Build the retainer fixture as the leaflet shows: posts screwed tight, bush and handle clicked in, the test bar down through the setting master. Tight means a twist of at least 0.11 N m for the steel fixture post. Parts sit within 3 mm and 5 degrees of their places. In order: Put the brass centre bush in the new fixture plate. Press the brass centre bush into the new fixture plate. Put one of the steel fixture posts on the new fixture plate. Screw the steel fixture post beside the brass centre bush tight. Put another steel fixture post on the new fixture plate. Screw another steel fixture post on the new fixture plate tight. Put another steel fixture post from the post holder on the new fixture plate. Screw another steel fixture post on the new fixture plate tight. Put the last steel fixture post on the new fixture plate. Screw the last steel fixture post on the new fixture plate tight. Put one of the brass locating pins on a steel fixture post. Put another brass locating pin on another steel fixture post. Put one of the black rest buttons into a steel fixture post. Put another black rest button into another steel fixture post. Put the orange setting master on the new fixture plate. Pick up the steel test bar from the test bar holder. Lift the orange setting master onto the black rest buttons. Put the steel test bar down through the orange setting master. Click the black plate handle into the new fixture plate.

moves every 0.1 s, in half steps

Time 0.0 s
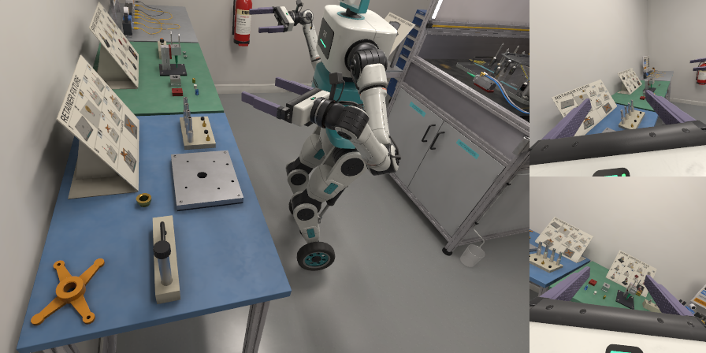C539 R494597651408507462462470587128e591654653 L506588452422507562562498578128e604631446

hold
B500500502
B500500506
B500500512
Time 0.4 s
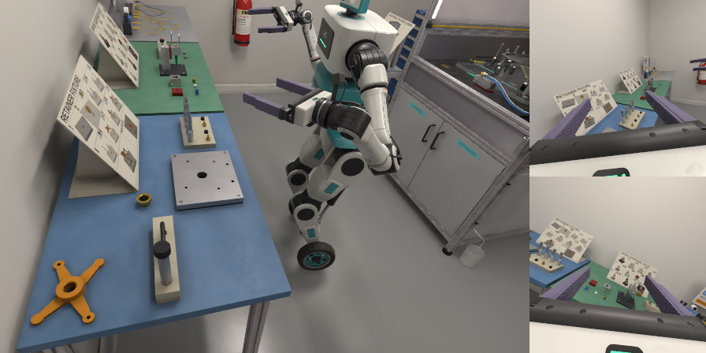C539 R493597650408507461461470587128e591654653 L507588451421507561561498579128e604631446

B500500518
B500500524
L501500498 B500500530
R499500497 B500500535
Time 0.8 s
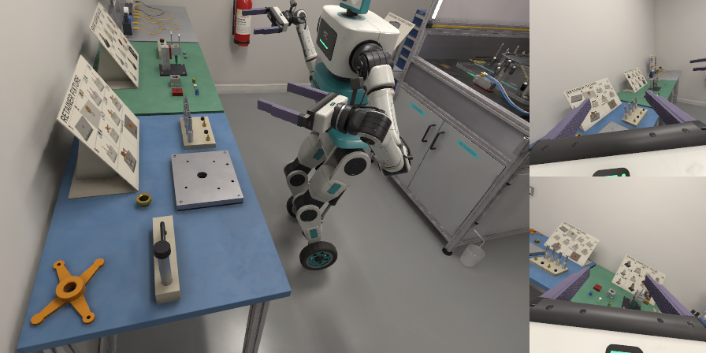C539 R487597641412507454454470583128e585654652 L517588444417507555555498584128e613631447

B500500541
L502500501 B500500546
B500500551
B500500556
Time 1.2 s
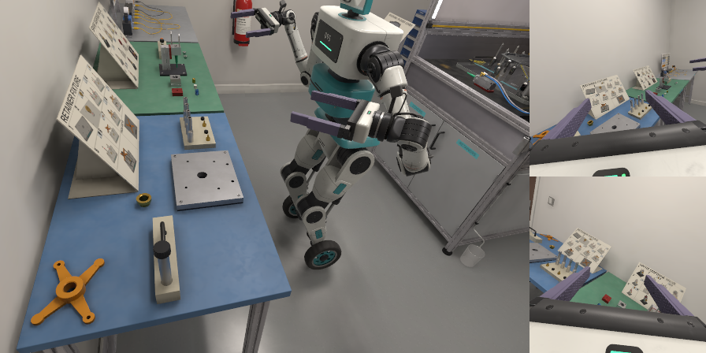C539 R477597624419507441442470576128e573654649 L535588434410507542542498591128e629631450

B500500560
B500500564
R500500500 L501500498 B500500568
B500500572
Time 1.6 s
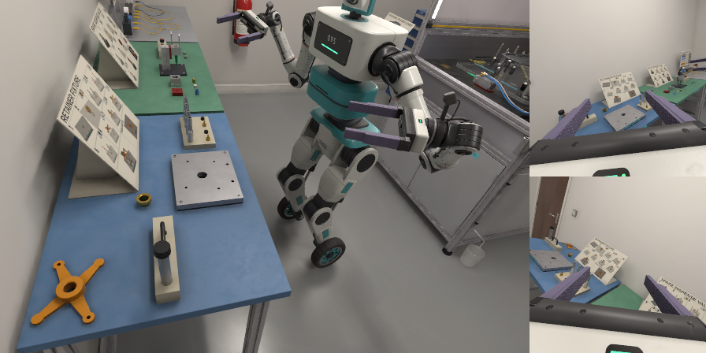C539 R468597598433507426428470563128e557654642 L563588423403507523523498597128e651631458

B500500575
B500500577
R500500500 B500500579
B500500581
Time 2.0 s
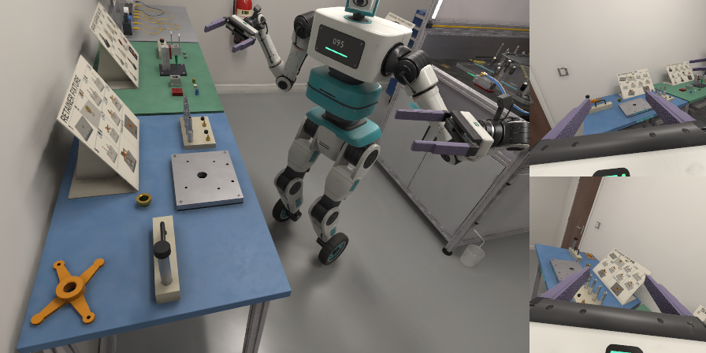C539 R464597566452507412415470544128e540654630 L598588419400507500499498600128e675631473

B500500583
B500500584
B500500585
B500500585
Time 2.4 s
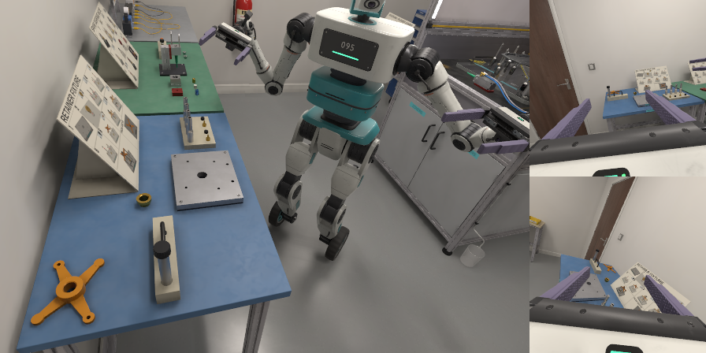C539 R468597531476507403407470521128e526654613 L636588423404507474474498596128e696631495

B500500584
B500500583
B500500582
B500500581
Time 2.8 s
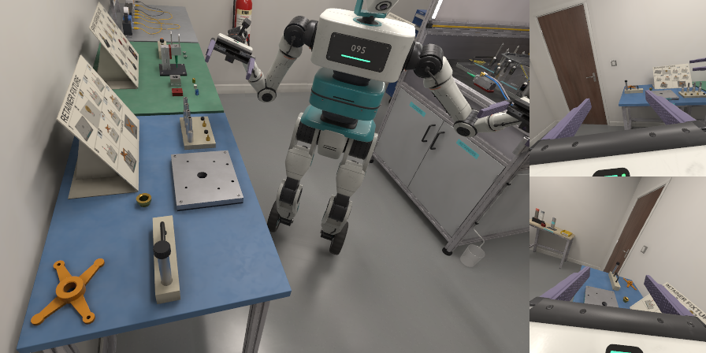C539 R481597499501507400405470497128e516654593 L671588437413507451450498587128e711631522

B500500579
B500500577
B500500574
B500500570
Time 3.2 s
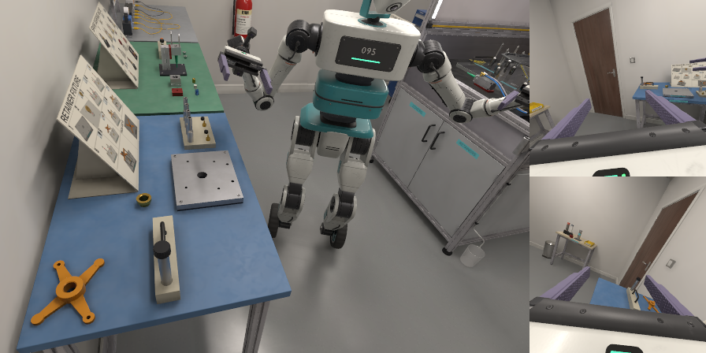C539 R500597474524507403408470475128e512654573 L699588457427507432432498573128e718631550

B500500567
B500500563
B500500559
L498500499 B500500554
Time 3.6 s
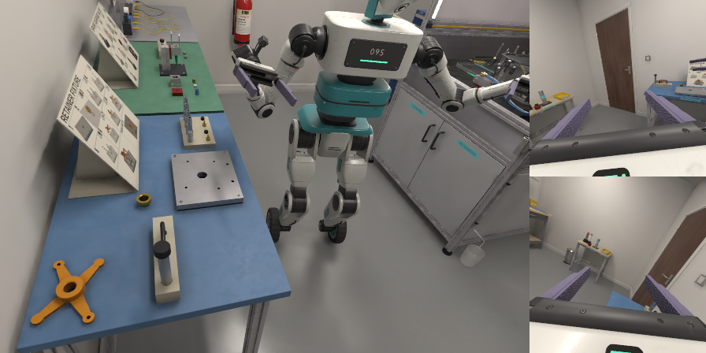C539 R519597457542507410415470458128e513654556 L717588478441507419419498559128e719631573

B500500550
B500500544
R499500502 B500500539
B500500534
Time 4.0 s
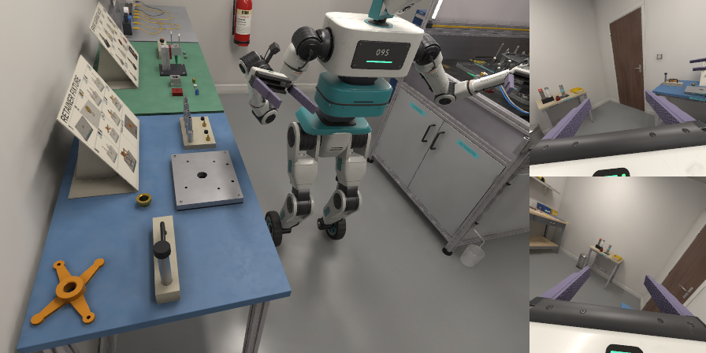C539 R534597448554507416421470447128e515654544 L728588494452507412412498548128e717631590

B500500528
R498500499 B500500522
L499500497 B500500516
R497500501 B500500510
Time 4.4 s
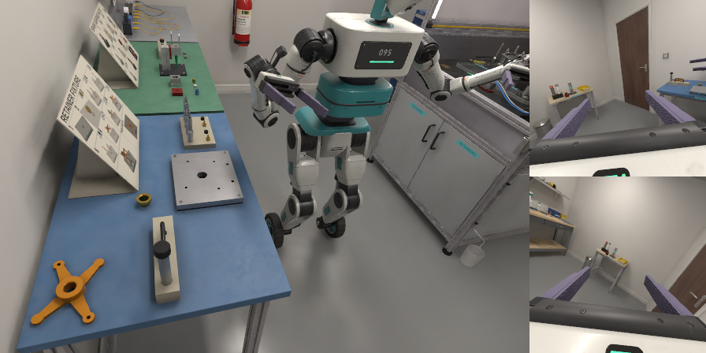C539 R541597444559507419424470442128e517654538 L732588502458507410409498542128e715631598

B500500505
B506500501
B518500500
L500502496 B531500500
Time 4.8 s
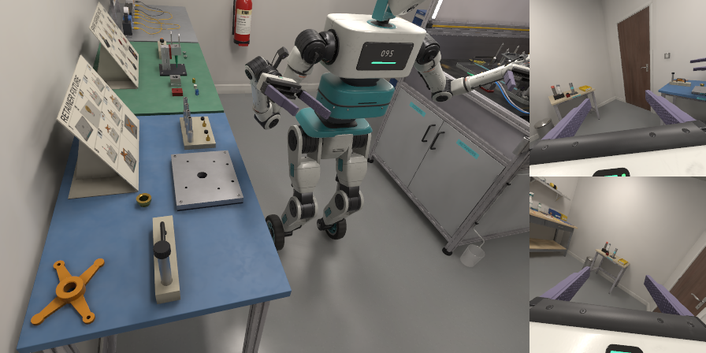C539 R543597439559507420424470442128e518654534 L733588498458507409409498542128e716631596

B543500500
B552500500
B559500501
B562500501
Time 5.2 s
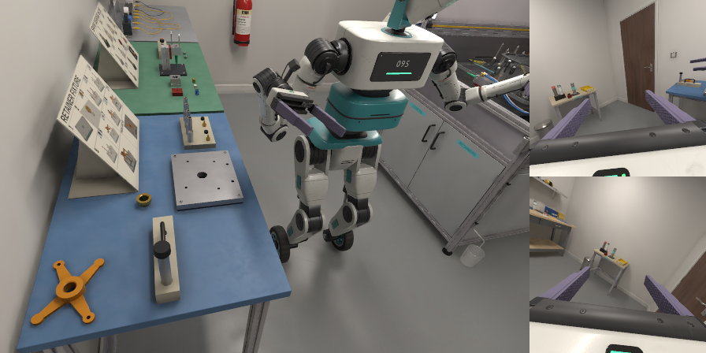C539 R551597417559507420424470442128e525654514 L741588476458507409409498542128e722631575

B561500501
B558500500
B552500500
B543500500
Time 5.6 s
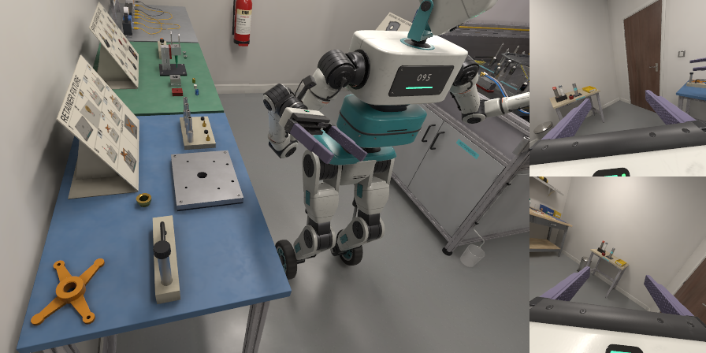C539 R558597393559507420425470442128e532654489 L749588452458507409409498542128e730631551

B531500501
B518500500
B507500499
B501500496
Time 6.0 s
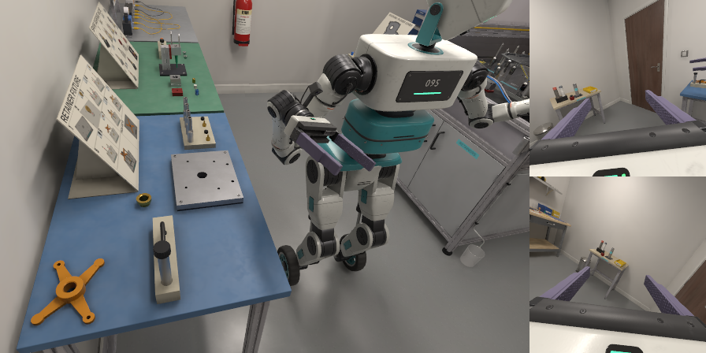C539 R560597386559507420424470442128e535654480 L751588445458507409409498542128e733631542

B501500491
B504500484
B507500477
B509500471
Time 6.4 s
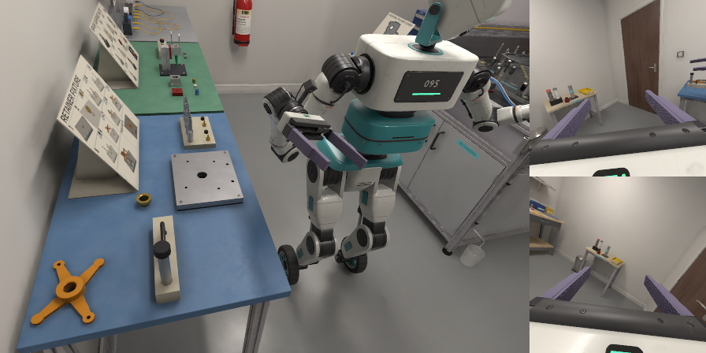C539 R554597388554507416421470446128e535654483 L747588436453507412412498547128e735631535

L499500497 B511500466
B512500460
R498500499 B513499455
B515499450
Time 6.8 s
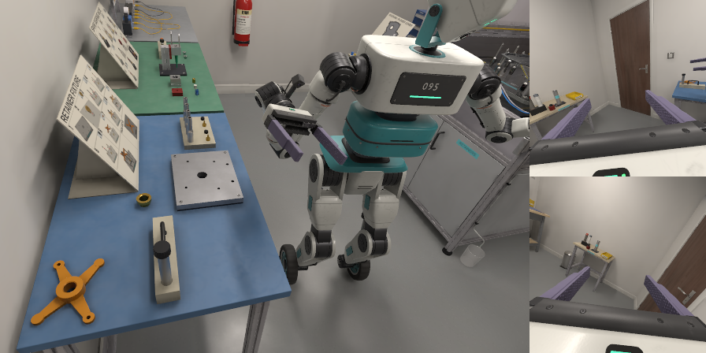C539 R540597392543507410415470457128e533654488 L738588415442507419418498558128e739631516

B516499445
B517499440
B518499435
R499500502 L498500499 B519499432
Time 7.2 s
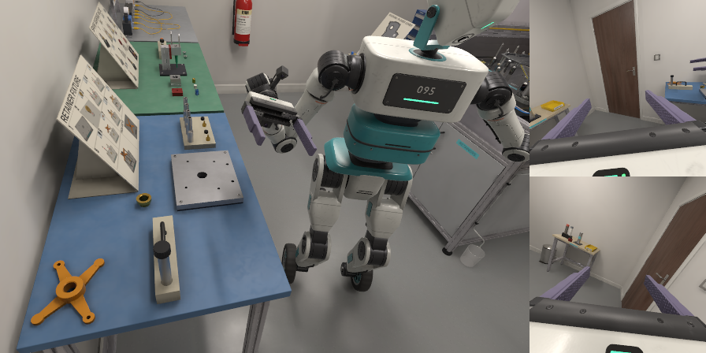C539 R521597401526507404408470473128e532654496 L720588386428507431431498572128e739631487

B521499429
B522499425
B522498422
B522498420
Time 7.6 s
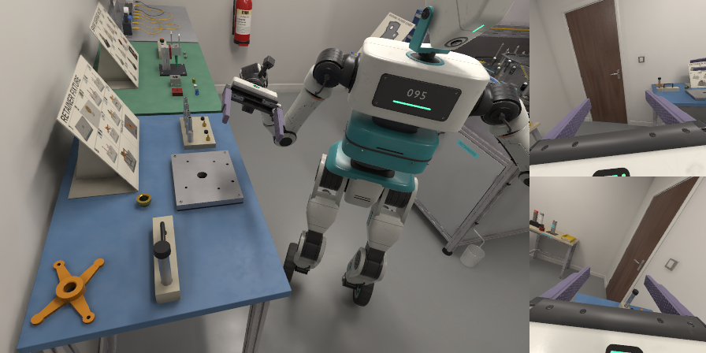C539 R501597417503507400405470495128e534654507 L691588357414507449449498586128e733631451

B523498419
L500500500500500500500 B524498417
B524498416
B524498416
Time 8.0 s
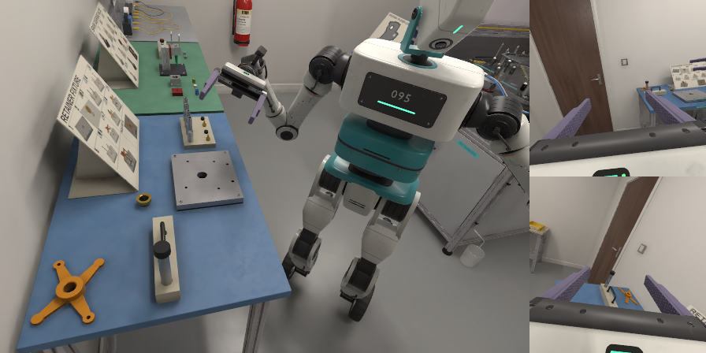C539 R483597439478507403407470519128e537654518 L651588333404507473473498596128e717631413

R499500502 B524498416
B524498416
B523499417
B523499419
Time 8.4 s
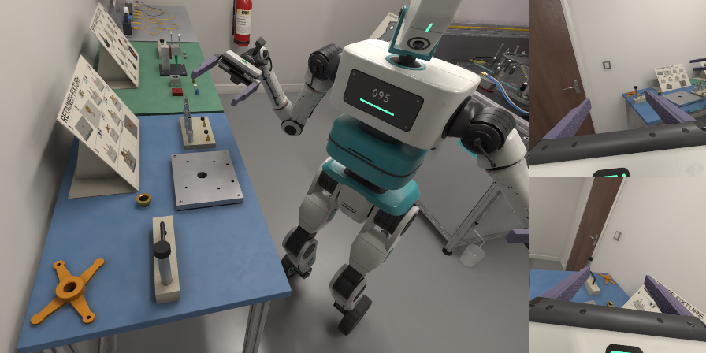C539 R472597466454507412415470542128e544654528 L608588320400507498498498600128e691631381

B523498421
B522498422
B521498425
R500500500 L502498501 B520499429
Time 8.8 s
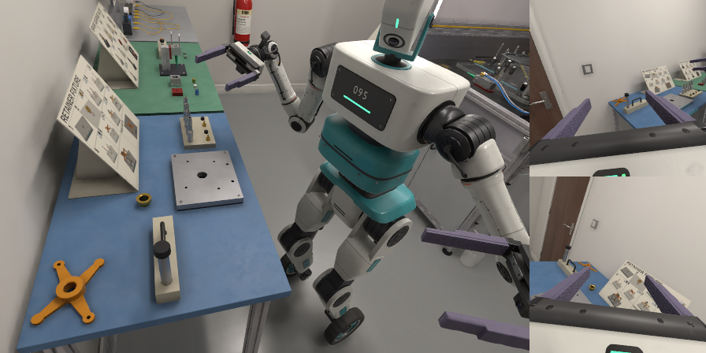C539 R468597491434507425427470561128e553654535 L566588318403507522521498598128e660631358

B520499432
B519499436
B517499440
R500500500 B515499445
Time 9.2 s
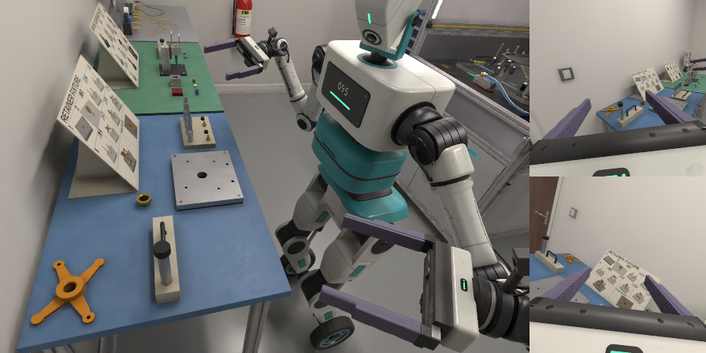C539 R468597513421507439440470574128e561654539 L532588324409507540540498592128e631631344

L503500499 B514499449
B513500455
B512500460
R501500498 L503500499 B510500466
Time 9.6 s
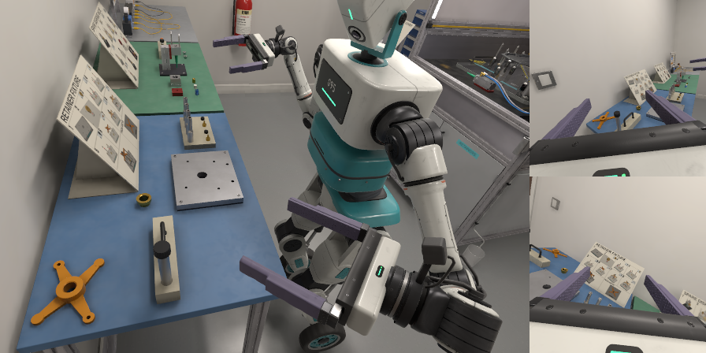C539 R472597527414507450450470581128e567654541 L509588331415507552552498586128e609631338

B508500472
B506500478
R499498497 B504500484
L503500499 B503500490
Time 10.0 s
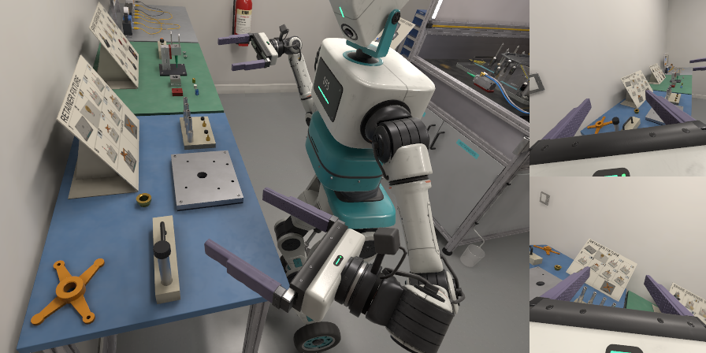C539 R474597533411507455455470584128e570654542 L499588336418507557557498582128e598631337

hold
hold
hold
hold
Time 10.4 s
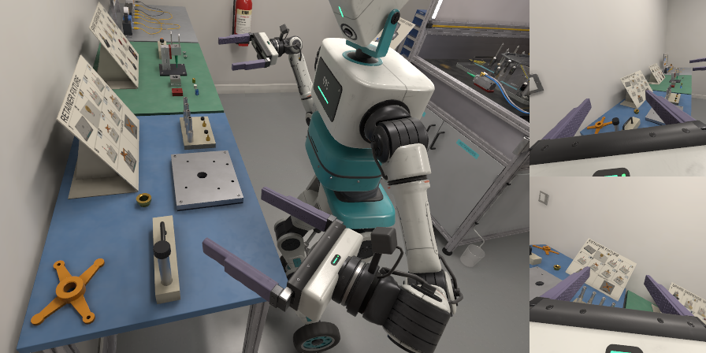C539 R474597533411507456456470584128e570654542 L499588336418507557557498582128e597631336

hold
R484510486502500496460
R465520471502500490460
R444530458504500486460
